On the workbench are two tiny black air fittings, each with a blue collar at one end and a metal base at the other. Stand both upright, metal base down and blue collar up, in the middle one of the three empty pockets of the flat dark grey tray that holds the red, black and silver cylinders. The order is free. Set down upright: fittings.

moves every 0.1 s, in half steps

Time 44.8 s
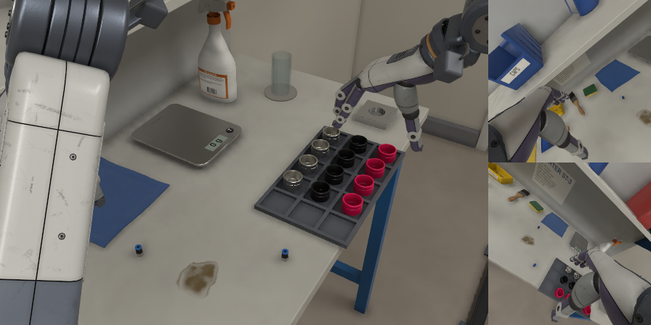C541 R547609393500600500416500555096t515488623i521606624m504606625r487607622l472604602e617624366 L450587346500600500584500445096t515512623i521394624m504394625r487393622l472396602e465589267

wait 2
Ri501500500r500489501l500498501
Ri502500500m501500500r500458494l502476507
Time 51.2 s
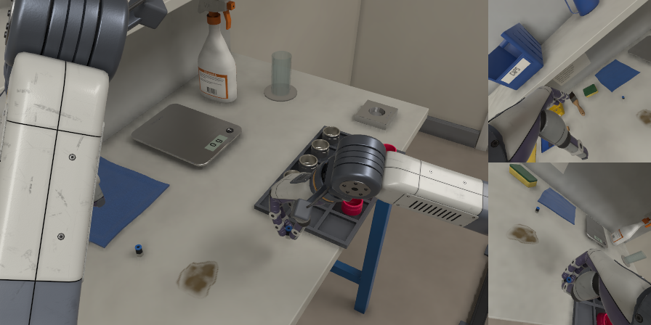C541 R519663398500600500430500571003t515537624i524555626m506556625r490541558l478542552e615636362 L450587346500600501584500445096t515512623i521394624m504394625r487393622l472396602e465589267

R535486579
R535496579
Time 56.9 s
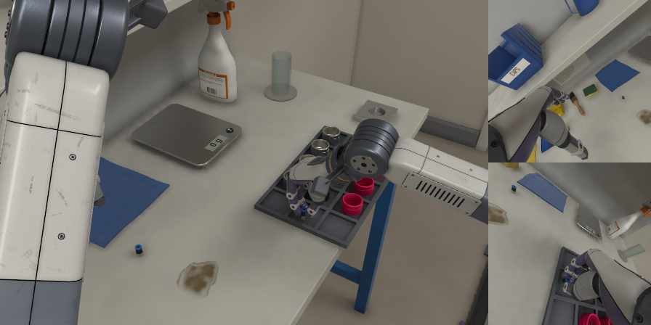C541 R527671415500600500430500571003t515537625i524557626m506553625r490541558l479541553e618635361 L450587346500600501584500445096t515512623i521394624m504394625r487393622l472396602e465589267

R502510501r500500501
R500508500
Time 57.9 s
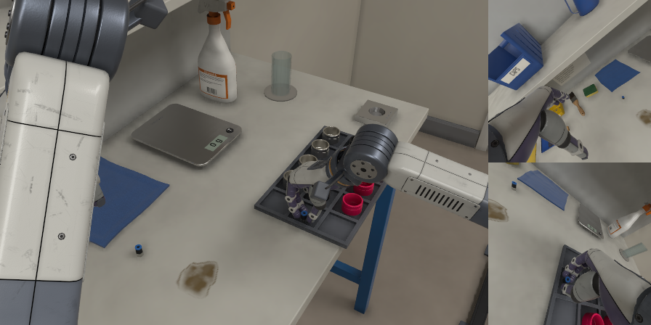C541 R527673415500600500430500571011t515533625i524561626m507557625r490541559l479541553e618636360 L450587346500600500584500445096t515512623i521394624m504394625r487393622l472396602e465589267

Rt500498500i500502500m500506500r500500503
R500500500m500503500r500500504
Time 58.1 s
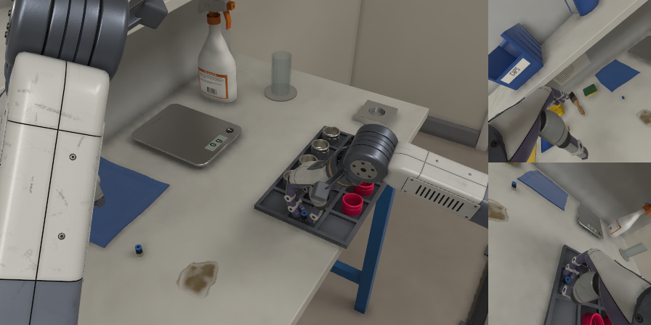C541 R527673415500600500430500571016t515531625i524563626m507562625r490541561l479540555e618636360 L450587346500600501584500445096t515512623i521394624m504394625r487393622l472396602e465589267

Ri500499499l500500502
Rt500501500
Rr500500502l500500502
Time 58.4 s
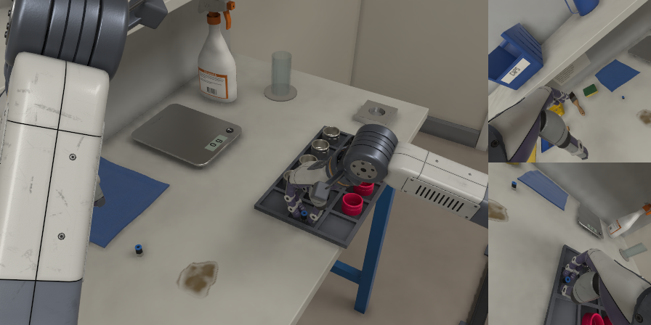C541 R527673415500600500430500571014t515532625i524562625m507562625r490541564l478540557e618636360 L450587346500600501584500445096t515512623i521394624m504394625r487393622l472396602e465589267

Rl500500502
hold
Rr500499501l500500501
R500492500
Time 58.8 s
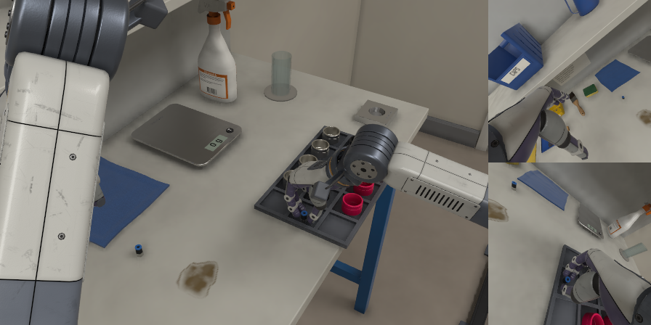C541 R527673415500600500430500571014t515532625i524562625m507562625r490541565l478540558e618636360 L450587346500600501584500445096t515512623i521394624m504394625r487393622l472396602e465589267

R500480500r500499501l500499501
R493464499t500489500i500511501m500510500
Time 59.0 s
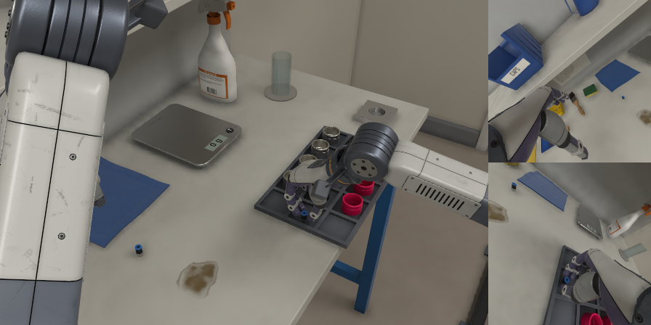C541 R527671415500600500430500571014t515532625i524562625m507562625r490540566l478540559e618636360 L450587346500600500584500445096t515512623i521394624m504394625r487393622l472396602e465589267

R482450496
R457452489i500508500l501500501
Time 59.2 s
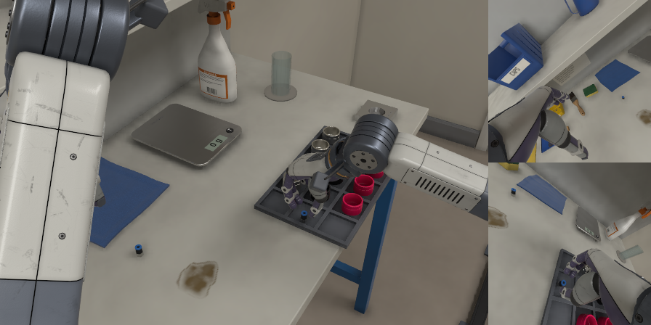C541 R526667415500600500430500571030t515525625i524570626m507569625r490540566l478539559e617634362 L450587346500600500584500445096t515512623i521394624m504394625r487393622l472396602e465589267

R424466480
R397482475
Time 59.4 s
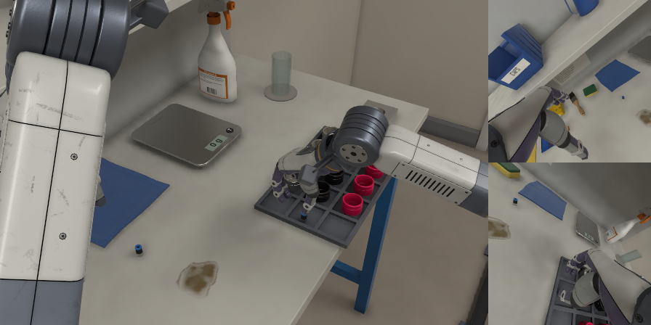C541 R519663413500600500430500571035t515522625i524572625m507572625r490540566l479539560e611634365 L450587346500600500584500445096t515512623i521394624m504394625r487393622l472396602e465589267

R384492472
R380496471
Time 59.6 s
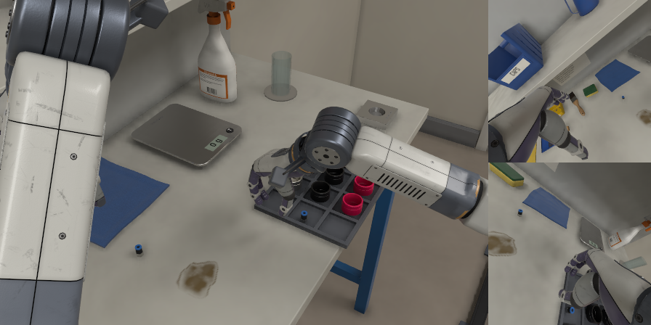C541 R508662410500600500430500571035t515522625i524572625m507572625r490540566l479539560e601637367 L450587346500600500584500445096t515512623i521394624m504394625r487393622l472396602e465589267

R383496471
R383498471
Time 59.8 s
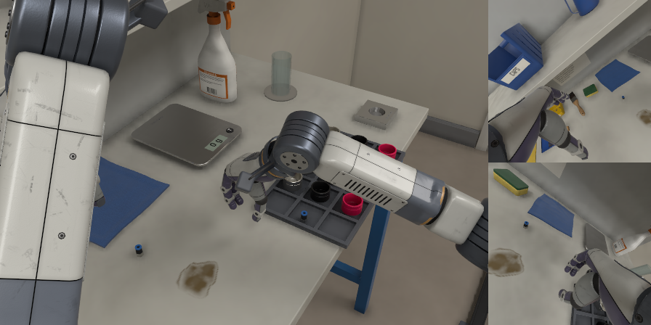C541 R496662407500600500430500571035t515522625i524572625m507572625r490540566l479539560e589641368 L450587346500600500584500445096t515512623i521394624m504394625r487393622l472396602e465589267

R384500469
R384500469
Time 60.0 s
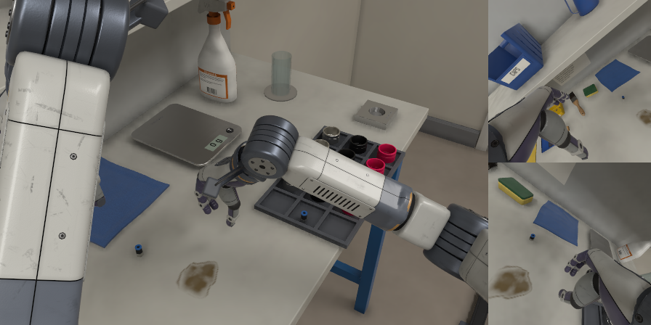C541 R484662404500600500430500571035t515522625i524572625m507572625r490540566l479539560e577643367 L450587346500600500584500445096t515512623i521394624m504394625r487393622l472396602e465589267

R386500470
R386502470
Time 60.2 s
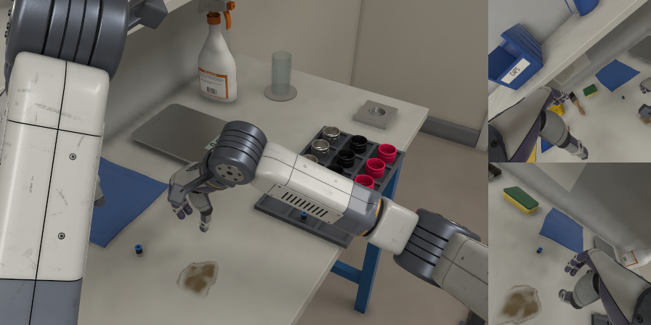C541 R473661401500600500430500571035t515522625i524572625m507572625r490540566l479539560e566643366 L450587346500600500584500445096t515512623i521394624m504394625r487393622l472396602e465589267

R388504470
R403508474
